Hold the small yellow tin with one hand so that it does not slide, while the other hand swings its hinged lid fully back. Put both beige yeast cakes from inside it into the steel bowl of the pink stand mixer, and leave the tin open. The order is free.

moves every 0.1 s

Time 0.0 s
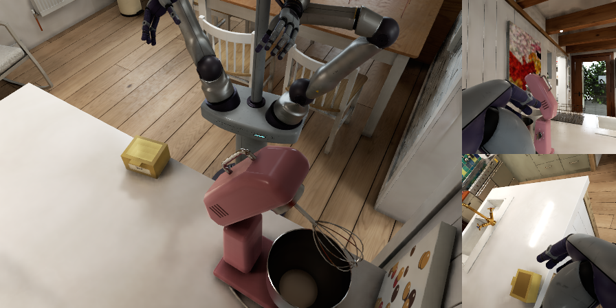C551 R445635485516543411414551509106t516488636i528615637m506616638r482616634 L523636461440560447480553582106t517512636i528385637m506384638r482384634

hold
Rt500498500i500503499m500501500
Rt500491496i501512494m500507496r500503498
Rt499482490i502520488m500514491r499512493
Rt502477484i503524481m500521484r498520487
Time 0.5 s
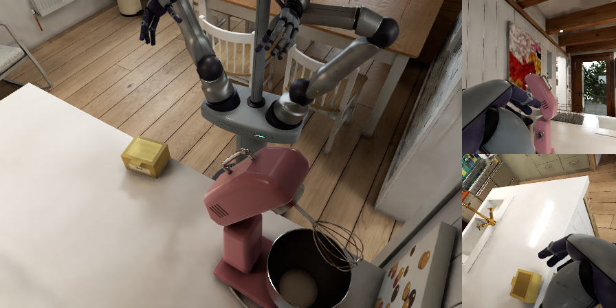C551 R445635485516543411414551509106t516479632i530626632m506622634r482620632 L523636461440560447480553582106t517512636i528385637m505384638r482384634

Rt501480484i502519483m500520484r498521484
Ri501510489r498518484
Rt498495494i501504494m500509491
Rt499498498i500501498m500505495r499506494
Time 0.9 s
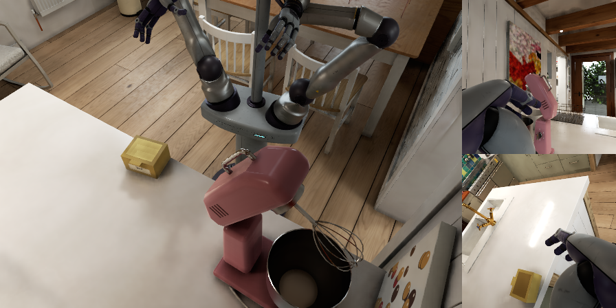C551 R445635485516543411414551509106t517460616i532644615m505642618r479643613 L523636461440560447480553582106t517512636i528385637m506384638r482384634

Rt500499499i500501499
Lm500501500
Lm500519500r501510502
Lm500542495r504541499
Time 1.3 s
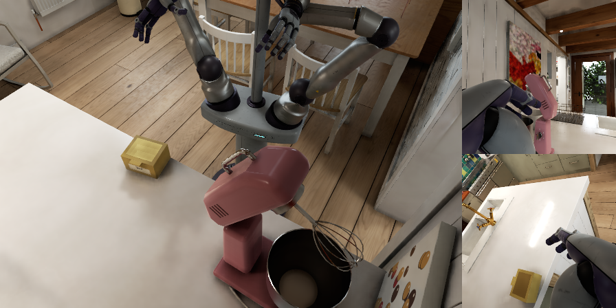C551 R445635485516543411414551509106t517459616i532645614m505645615r479645611 L523636461440560447480553582106t517512636i528385637m505388638r483386634

Lm500565476r506569479
Li500501500m500560461r505570459
Lr503543463
hold
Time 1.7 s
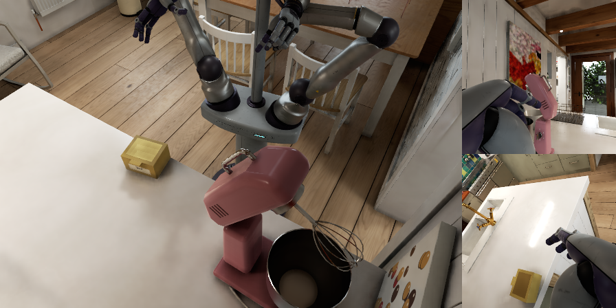C551 R445635485516543411414551509106t517459616i532645614m506645615r479645611 L523636461440560447480553582073t517512636i528386637m505460605r489463602

Lr500505490
Ri500499501r500499501 Li500501500r500503491
R500505497500501502500t500503503i499495505m500495505r501495505 L499500498501502499500t500494501i499509501
R500513493499503504500 L497500495502504496500t500489501i499514501
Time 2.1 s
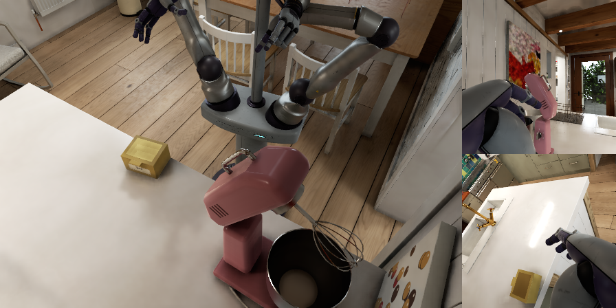C551 R445636485516543411414550509106t517459616i532644615m506645615r479645611 L523637461440560447481553582071t517512636i528387637m505463599r489468591

R501522488498505507500t500503502i499495504r500496504 L494499490503507494500t500487501i499514501
R500529484497506509500t500500499i500498502m500499501r500498502 L491499486504510492500t500488500i499512500
R500533481496506510500t500503502i500496503m500498501 L491499483504513491500t500489500i499511500
R500534481496506510500t500502501i500500501m500499501 L491499483503515491500t500488500i499510500
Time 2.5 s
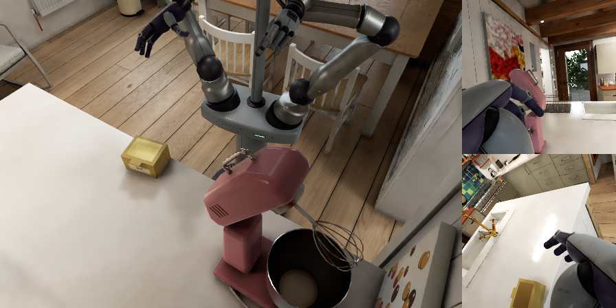C551 R444646479504541409410541514106t517462617i531639620m506641620r480640616 L520637456441569458497550587047t517497637i527404638m506463599r489469588

R501535480497505510500t500503503i500499501 L491499484501515492500t500488500i499511500
R501536479497505510500t499500500i500501499 L490498484500515493500t500489500i500504500
R500535480498505509500t500500499 L489497485500515495500t500497500i500505500
R499536480499504508500t500499499 L489498485500515497500t500498500i500503500
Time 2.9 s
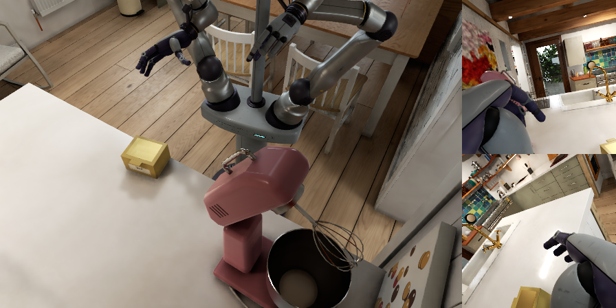C551 R444663469490535407405526520106t516464619i531638620m506640620r480640617 L515636449442577475525547585028t517483637i526414639m505463599r489469588

R497536480499504507500 L489499485499514498500t500498500
R496536479500505507500 L488499485498513499500t500497500
R495537477500505507500 L487500485498512500500i500504499m500501499
R495536477500505507500 L486502486498511501500t500493499i499509498m500502496r500501496
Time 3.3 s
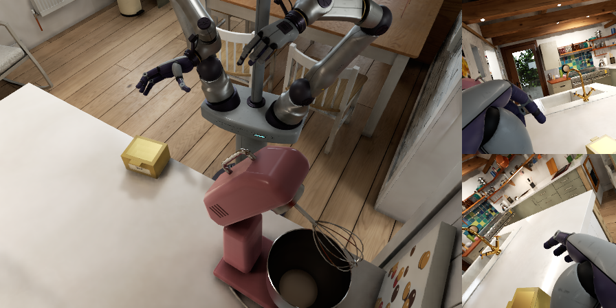C551 R442679459480532407405515526106t517463619i531638620m505640620r480640617 L510636444440578485543547577024t517481637i525418638m505463599r489469588

R495535477500505507500 L485504487498509501500t500499500i500500499m500500499r500501500
R495535476500505507500 L486504487498508501500i500497501m500500501r500500501
R495535476499505508500 L485504486498508502500m500499502
R495534478498504507500 L484505487498507502500
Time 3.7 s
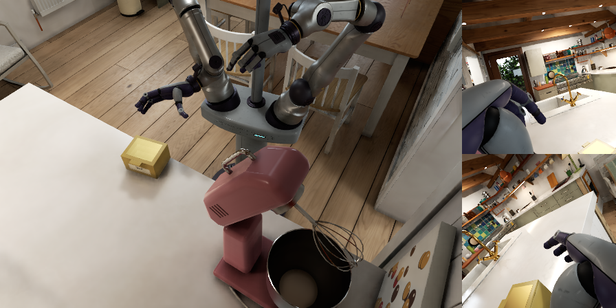C551 R439695449470529409406505532106t517463619i531638620m506640620r480640617 L503638438437577492552550569022t517480637i525418638m505464598r489469588

R495529480498503506500 L486506488498505501500
R496522485497503504500 L490505491499504500500
R498513491 L495503495
hold
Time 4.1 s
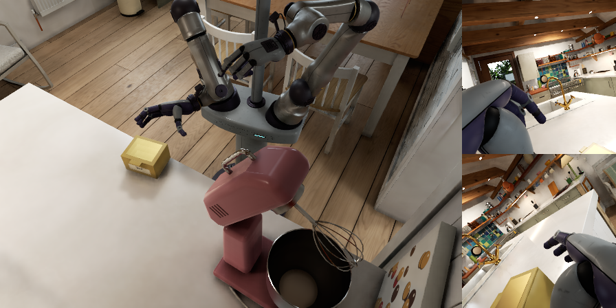C551 R437704443465524409407500536106t517463619i531638620m506640620r480640617 L499640434436576494556552565023t516480637i525418639m506464599r489469588

R500500500500500500500 L500500500500500501500
hold
hold
R499502499
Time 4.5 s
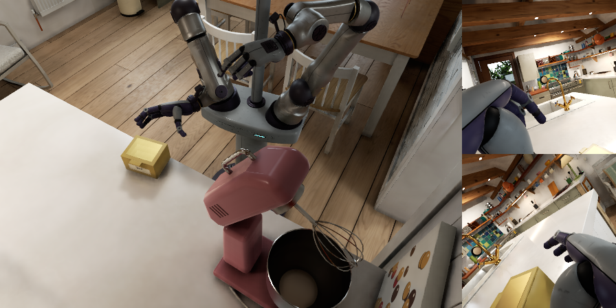C551 R437704442465523409407500536106t517463619i531638620m505640620r480640617 L499640434435576494555552565023t516480637i525418639m506464599r489469588

R494511493501500501500
R489520487501499501500
R487520484
R489514483499501499500
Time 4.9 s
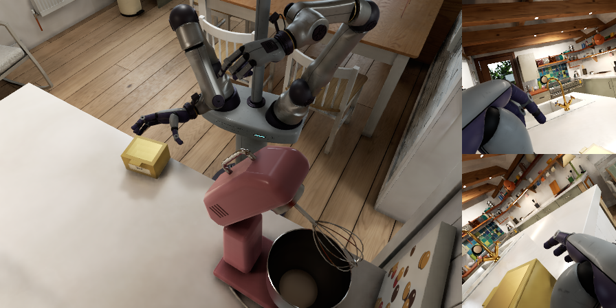C551 R434710438466524409406499535106t517463619i531638620m506640620r480640617 L499640434435576494555552565023t516480637i525418639m505464599r489469588

R492507484
R495503486
R497501492
hold
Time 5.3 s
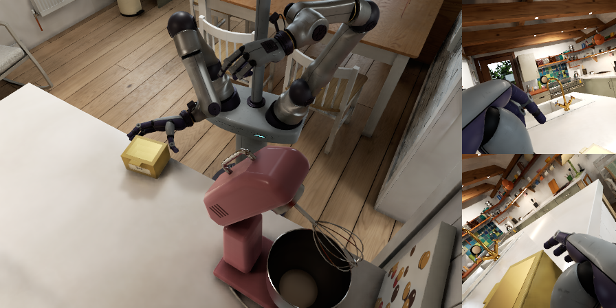C551 R430713432465523409407500536106t517463619i531638620m506640620r480640617 L499640434435576494555552565023t516480637i525418639m505464599r489469588

hold
hold
Rt500504505i499496504m500496504r501495504
hold
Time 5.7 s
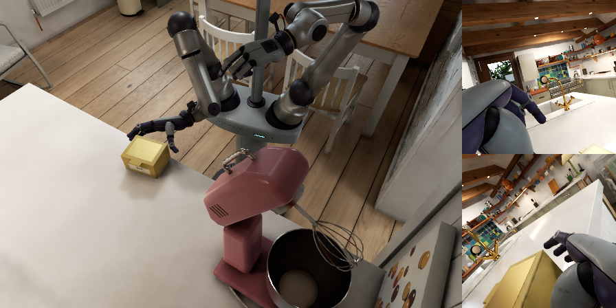C551 R430713432465524409407500536106t517464619i531638620m506639621r480640617 L499640434435576494555552565023t516480637i525418639m506464599r489469588

Rt500504505i499496504m500495504r501495504
Rt500504503i499495504m500495504r500496504
Rt500504502i499495504m500495504r500496504
Ri499495504m500496504r500496504
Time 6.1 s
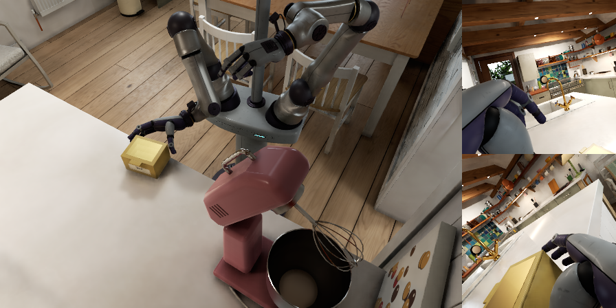C551 R430713432465524409407500536106t517470625i530631627m506632627r481633623 L499640434435576494555552565023t516480637i525418639m506464599r489469588

Rt500503501i499495504m500495504r501495504
Rt500502501i499495504m500495504r501494504
Ri499495504m500495504r501494504
Ri499494503m500495503r501494504
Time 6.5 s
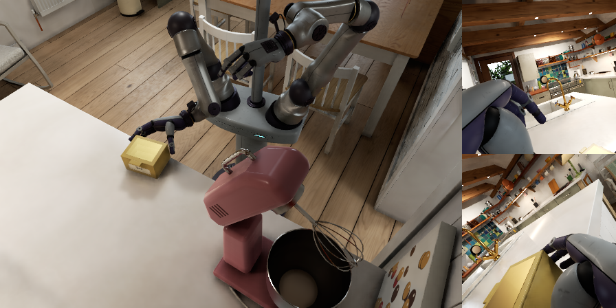C551 R430713432465524409407500536106t517473627i530625631m506626632r481626628 L499640434435576494555552565023t516480637i525418639m506464599r489469588

Rt500502502i499493504m500494504r501495503
Rt500504503i500499500m500494503r501495503
Rt500505503m500495503r501495503
Rt500505503m500495503r501495503
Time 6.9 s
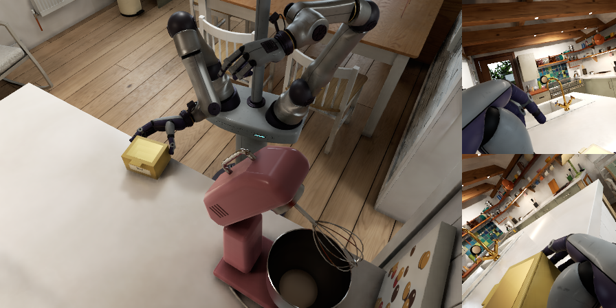C551 R430713432465524409407500536106t517477630i529622633m506620636r482619632 L499640434435576494555552565023t516480637i525418639m505464599r489469588

Rt500505503m500495502r501495502
Rt500504503m500495501r501494501
Rt500499499m500495500r500495500
Rt500508502i500498501m500498500r500499500
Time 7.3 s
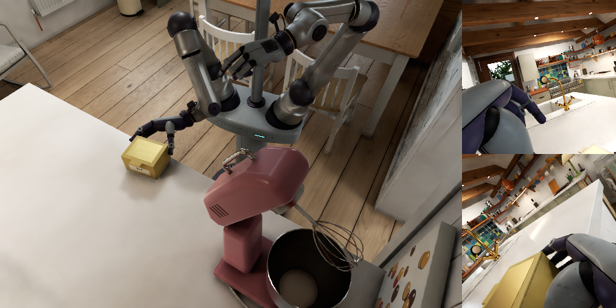C551 R430713432465524409407500536106t516479632i529623632m505615638r482615634 L499640434435576494555552565023t516480637i525418639m506464599r489469588

Rt500522505i499491503m500495501r500499500
Rt500534507i499484505m500492502
Rt500534505i499482504m500486501r501492502
Rt500531504i499482504m500484501r500493502
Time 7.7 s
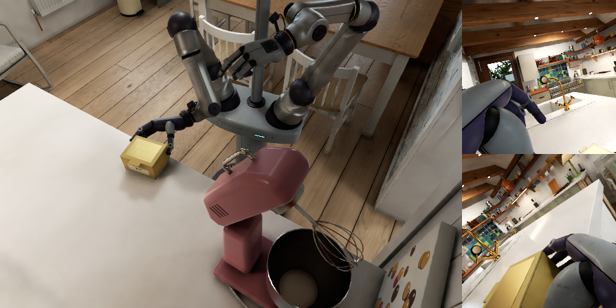C551 R430713432465523409407500536106t517485634i529621633m506617638r482617633 L499640434435576494555552565023t516480637i525418639m506464599r489469588

Ri499482504
Ri499483505
Ri499483505r501492502
hold
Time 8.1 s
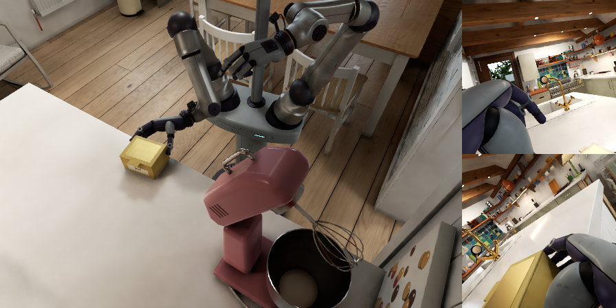C551 R430713432465523409407500536106t517486634i529622633m506618637r482617633 L499640434435576494555552565023t516480637i525418639m505464599r489469588

Rt498529503i499481505r501491502
hold
hold
R499499499500497500500 L495503497500501499500
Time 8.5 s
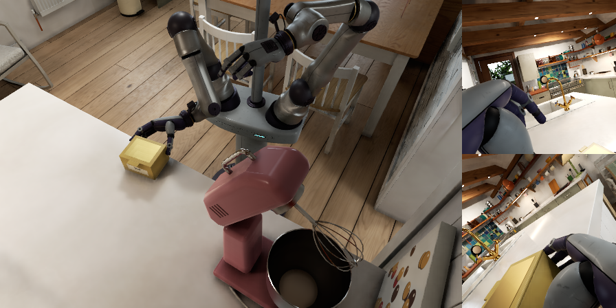C551 R430713432465523409407500536106t518486635i529622633m505618637r482618633 L499640434435576494555552565023t516480637i525418639m505464599r489469588

R499498499500493500500 L490507494500503499500
R498498499500489500500t497528503i499480505m500482502 L485509491499505500500
R497498499500487500500 L483510488499506500500
R496500499500487499500 L479511487499506501500
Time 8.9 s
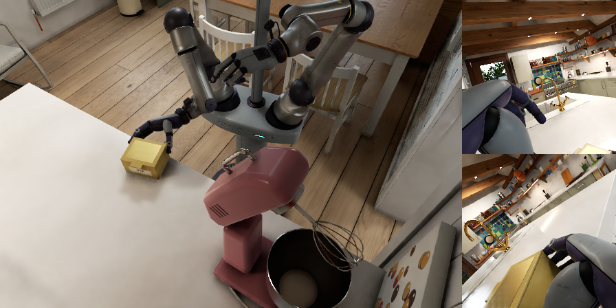C551 R430713431477523406403499524106t518486635i529622633m505618637r482618633 L494643431435576497559552561023t516480637i525418639m506464599r489469588

R498500498500487499500 L477512487499506502500
R498500498500487500500 L474512486498505502500
R497500498501486500500t496527503i499481505r501489502 L471513485497505502500
R497500498501486500500 L469516486497505503500
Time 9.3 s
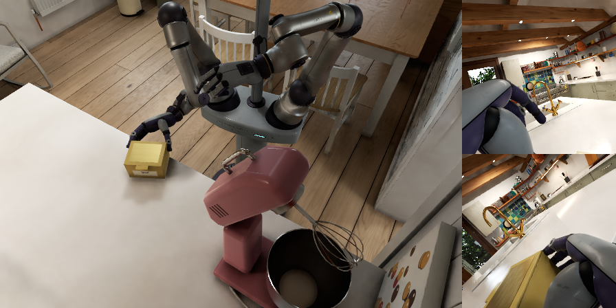C551 R430712430499523403400500501106t517486635i529621633m506618638r482618633 L481649425433574501563556554023t516480637i525418639m505464599r489469588

R497500497500487500500 L467521485497505503500
R496500497500487499500i500484504r501491502 L467524484497505502500
R496500497500488499500 L468526483497506501500
R497500497501489500500 L470528481497508501500
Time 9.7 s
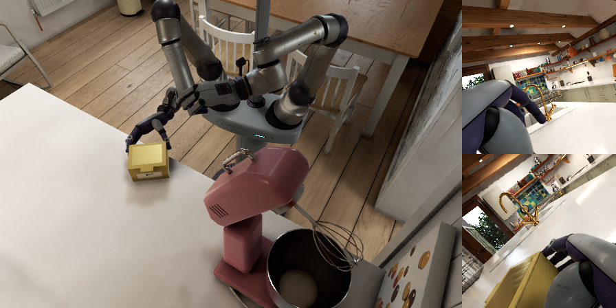C551 R429712429516523404401500483106t516486634i529619634m505618638r482617633 L468657419431573503565559547023t516480637i525418639m506464599r489469588

R498500497501491500500 L472530479497509502500
R498501498500493500500 L474532479497509503500
R499503499500495500500 L475535477496510504500
L477535478495511506500
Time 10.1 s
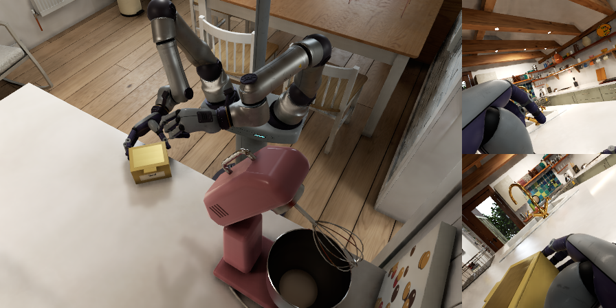C551 R429713428529523407404500470106t516486635i529619633m506618638r482617633 L455673409430571510569564533023t516480637i525418639m506464599r489469588

Rt498526503i500484504m500482501r501490503 L478538479495512508500
L482539480494511511500
L485540480494510513500
Rt498525503i500484504r501488503 L487537483493508514500
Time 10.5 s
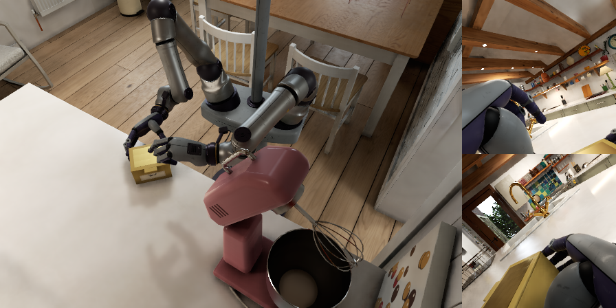C551 R429713428529523407404500470106t516486635i529619633m506618638r482617634 L446689401422561516563576516023t516480637i525418639m506464599r489469588

L488534486493507515500
L491526490495505513500
L494519494496503510500
L497510498498501506500
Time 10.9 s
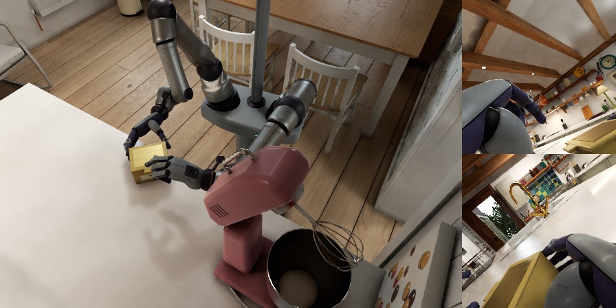C551 R429713428529523407404499470106t516486635i529619634m506617638r482617634 L442700396414548518550587505023t516480637i525418639m505464599r489469588

hold
hold
hold
R500500500501500499500 L493506505500501500500
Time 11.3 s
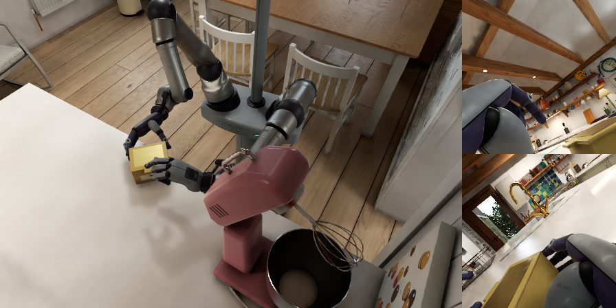C551 R429713428529523407405499470106t516486635i529619634m505617638r482617634 L441701396413545518546588504023t516480637i525418639m506464599r489469588

Rt499524503i500484504r501487503 L487510509
L486508511
L488503510
L489501509
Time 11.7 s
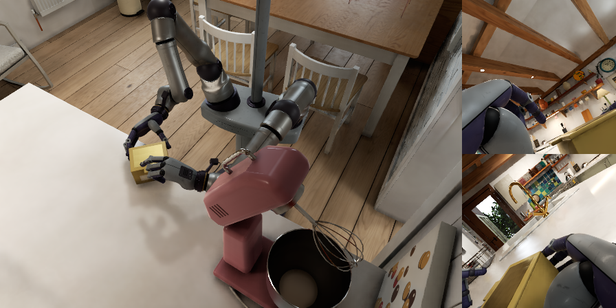C551 R429713428529523407404500470106t516485635i529619634m505617638r482616634 L436704400413545519546589504023t516480637i525418639m506464599r489469588

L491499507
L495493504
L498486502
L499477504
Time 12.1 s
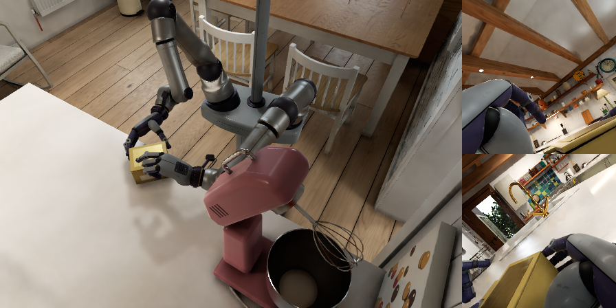C551 R429713428529523407404500470106t517485635i529619634m506617638r482616634 L433702402413545519546588504023t516480637i525418639m505464599r489469588

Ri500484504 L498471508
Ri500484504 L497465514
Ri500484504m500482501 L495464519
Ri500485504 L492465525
